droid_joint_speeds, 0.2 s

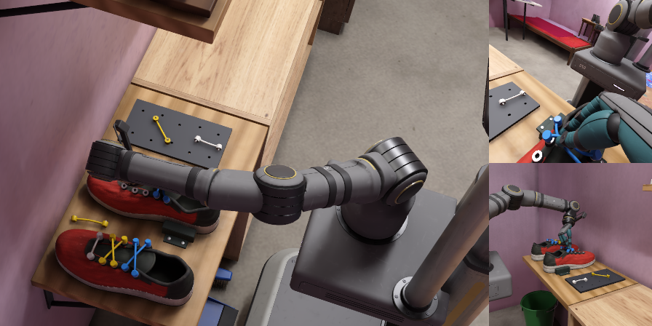R joints -49 71 -63 60 30 107 173, 479 74 108, 13 -40 -91, -98 -20 -5, 0, tips 13 34 106, 15 45 106, 5 37 54. Torso joints 457. Base. Camera 217 901 1515, 7 -54 -84, -95 -30 11

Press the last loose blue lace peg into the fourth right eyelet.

[-0.05, -0.02, 0.00, 0.09, -0.01, -0.04, -0.01, 1.00, 0.000, 0.000, 0.000, 0.000, 0.000, 0.000, 0.000, 0.000, 0.000, 0.000, 0.000, 0.000, 0.00]
